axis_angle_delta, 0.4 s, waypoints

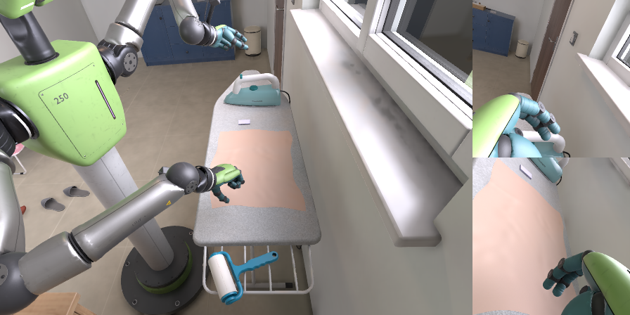R 532 18 964, 25 10 -96, 10 99 13, 42, tips 15 18 124, 24 75 126, 6 75 125, -10 40 66, -22 39 59. L 415 461 1223, 69 45 -57, 52 -85 -3, 35, tips 15 -22 124, 24 -72 125, 7 -72 125, -10 -40 66, -21 -39 60. Camera 770 -387 1547, -33 64 -69, 92 38 -8

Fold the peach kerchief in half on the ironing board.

right position: -3.7 1.1 -1.6; rotation: -0.07 0.57 -0.82 16.7; gripper: 4.2; thumb: 0.0 0.0 0.0; index: 0.0 0.0 0.0; middle: 0.0 0.0 0.0; ring: 0.0 0.0 0.0; little: 0.0 0.0 0.0
left position: 0.0 0.0 0.0; gripper: 3.5; thumb: 0.0 0.0 0.0; index: 0.0 0.0 0.0; middle: 0.0 0.0 0.0; ring: 0.0 0.0 0.0; little: 0.0 0.0 0.0
